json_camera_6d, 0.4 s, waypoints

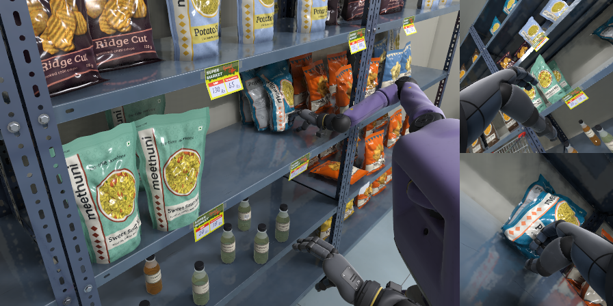R 262 -113 1505, -52 42 74, -53 -84 10, 17, tips 17 23 106, 26 55 105, 7 55 105. L 171 240 776, -63 22 74, 42 90 10, 83, tips 17 11 104, 26 -92 107, 7 -92 107. Camera 1547, -1 -89 -46
{"right": {"position": [0.262, -0.113, 1.505], "rotation": [-0.667, 0.343, -0.662, -0.535, -0.839, 0.103], "gripper": 0.017, "thumb": [0.017, 0.023, 0.106], "index": [0.026, 0.055, 0.105], "middle": [0.007, 0.055, 0.105]}, "left": {"position": [0.171, 0.240, 0.776], "rotation": [0.649, -0.377, 0.661, 0.424, 0.900, 0.098], "gripper": 0.083, "thumb": [0.017, 0.011, 0.104], "index": [0.026, -0.092, 0.107], "middle": [0.007, -0.092, 0.107]}}

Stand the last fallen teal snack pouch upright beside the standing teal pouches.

{"right": {"position": [0.258, -0.115, 1.508], "rotation": [-0.667, 0.342, -0.661, -0.534, -0.839, 0.104], "gripper": 0.026, "thumb": [0.017, 0.023, 0.105], "index": [0.026, 0.064, 0.108], "middle": [0.007, 0.064, 0.108]}, "left": {"position": [0.171, 0.240, 0.776], "rotation": [0.649, -0.378, 0.660, 0.425, 0.900, 0.098], "gripper": 0.083, "thumb": [0.017, 0.011, 0.104], "index": [0.026, -0.092, 0.107], "middle": [0.007, -0.092, 0.107]}}
